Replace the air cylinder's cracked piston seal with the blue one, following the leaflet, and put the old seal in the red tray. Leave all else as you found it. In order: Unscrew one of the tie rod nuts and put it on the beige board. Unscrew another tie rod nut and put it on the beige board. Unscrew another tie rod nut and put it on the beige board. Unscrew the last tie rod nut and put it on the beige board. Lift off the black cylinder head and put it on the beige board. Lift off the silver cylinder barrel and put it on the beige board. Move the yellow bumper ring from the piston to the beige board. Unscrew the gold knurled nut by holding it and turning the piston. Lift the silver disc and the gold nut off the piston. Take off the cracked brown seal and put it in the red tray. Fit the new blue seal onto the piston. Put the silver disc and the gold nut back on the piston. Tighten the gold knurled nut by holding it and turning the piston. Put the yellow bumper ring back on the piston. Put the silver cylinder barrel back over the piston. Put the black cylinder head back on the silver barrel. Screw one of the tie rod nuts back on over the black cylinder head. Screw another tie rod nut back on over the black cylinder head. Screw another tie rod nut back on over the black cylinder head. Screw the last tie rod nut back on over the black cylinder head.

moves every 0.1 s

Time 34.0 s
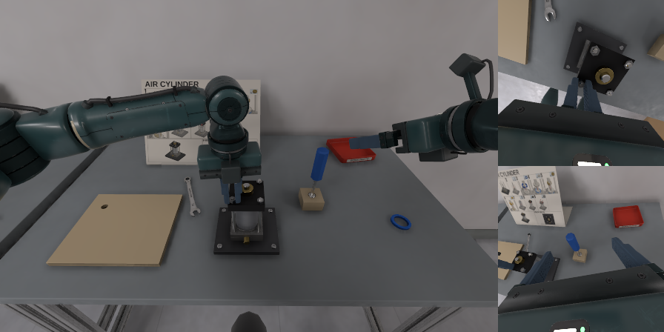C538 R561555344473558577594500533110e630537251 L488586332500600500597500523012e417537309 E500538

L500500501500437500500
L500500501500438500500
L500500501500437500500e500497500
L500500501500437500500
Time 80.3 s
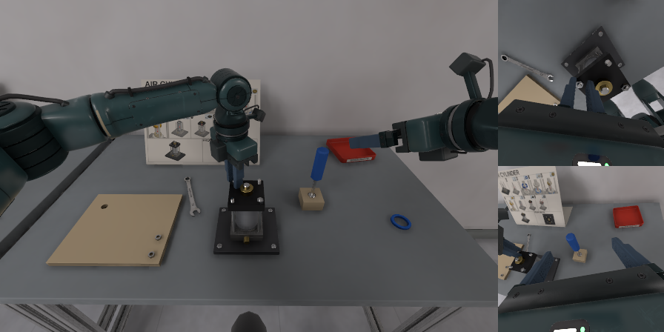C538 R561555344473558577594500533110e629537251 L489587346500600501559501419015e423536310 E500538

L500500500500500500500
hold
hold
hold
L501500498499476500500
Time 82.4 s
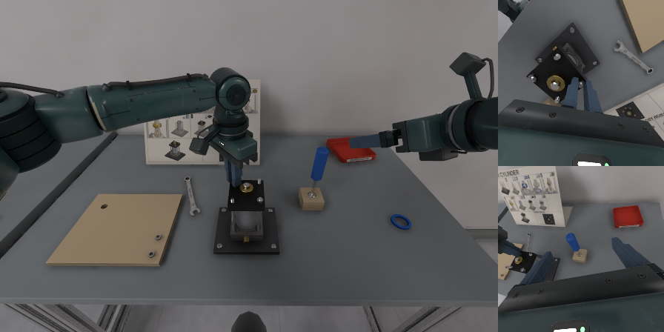C538 R561555344473558577594500533110e629537251 L488586346500600500429500571012e423532310 E500538

L500500499500440499500e500497500
L500500499500440499500
L500500499499441499500
L500500499499441500500e501497500
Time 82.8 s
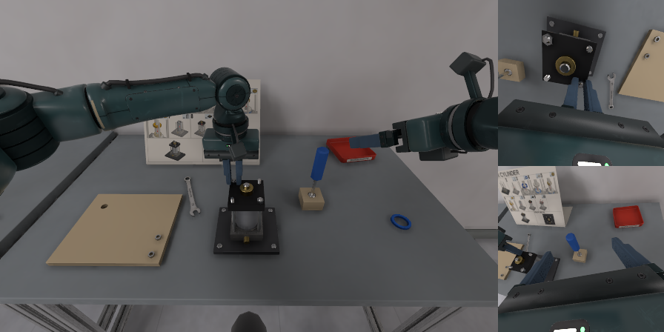C538 R561555344473558577594500533110e629537251 L488586346500600500400500493012e423532310 E500538

L501500499500441500500
L501500499500440500500e500494499
L500500499500443500500
L500499499500450500500
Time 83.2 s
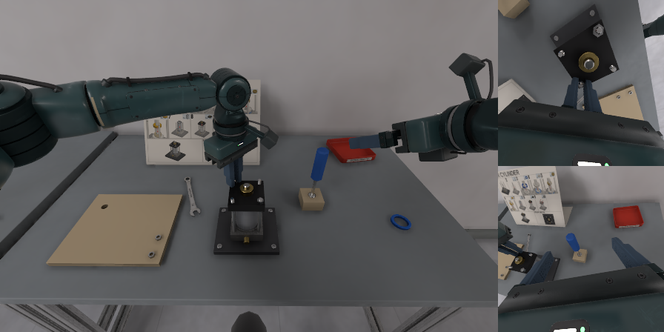C538 R561556344473558577594500533110e629537251 L489587346500600501439500421012e423530309 E500538

L500499499500460500500
L500499499500475499500
L500499499500488499515
L500499499500496500508
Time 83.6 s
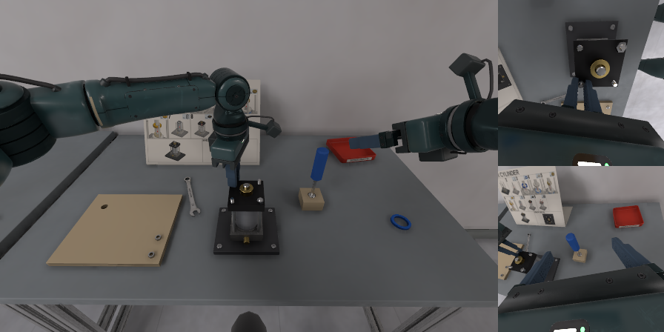C538 R561556344473558577594500533110e629537251 L489587346500600501475501403013e423530309 E500538

hold
hold
L500500500500504500500e501498500
L500500500500525500500e501498500
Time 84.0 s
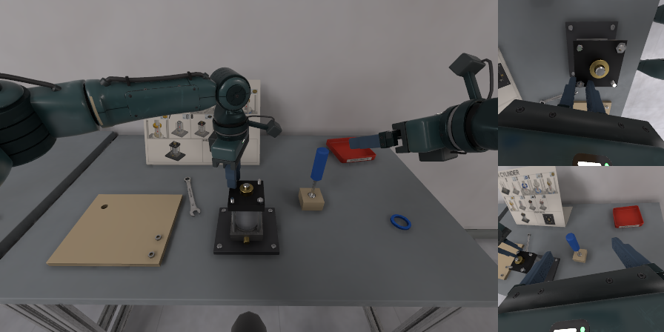C538 R561555344473558577594500533110e629537251 L489586346500600501474500403020e423529309 E500538

L501500500500548500500
L500501501499561500500
L500501500499562500500e501504501
L500500500500563500500
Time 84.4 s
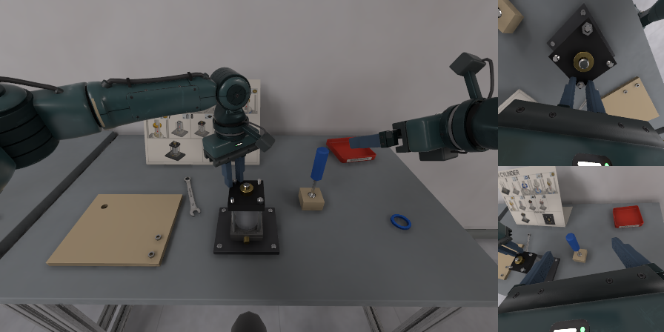C538 R561555344473558577594500533110e629537251 L489587346500600500414500449020e423531310 E500538

L500499500500562500500
L499500500500563500500e499502500
L499500500500563500500
L500500500500562500500
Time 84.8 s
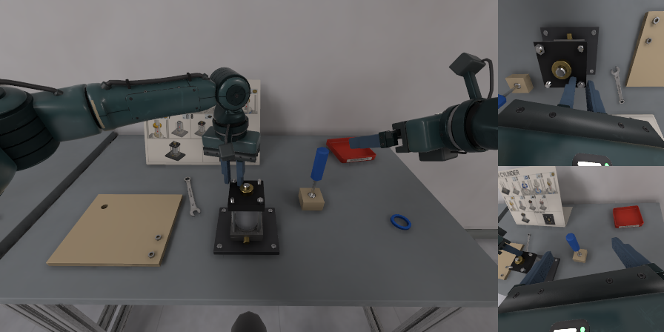C538 R561555344473558577594500533110e629537251 L488586346500600500406500535020e423532310 E500538

L500501499500562500500
L500500500500563500500e500501500
L500500499500563500500
L500499500500563500500
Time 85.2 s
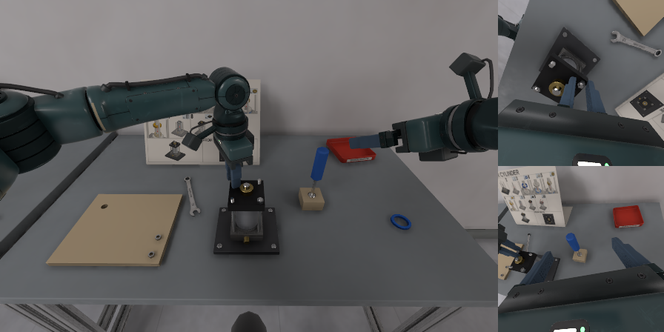C538 R561555344473558577594500533110e629537251 L488586346500600500469500595020e423533310 E500538

L500500500500562500500
L500500500500563500500e500501500
L500500500500563500500
L500500501500563500500
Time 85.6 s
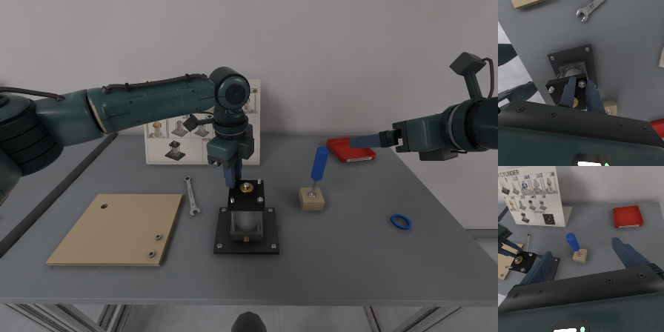C538 R561555344473558577594500533110e629537251 L488586346500600500555500584020e423534310 E500538

L500500501500563500500e500502500
L500500501501563500500
L501500500501563500500
L500501500500562500500e500500500
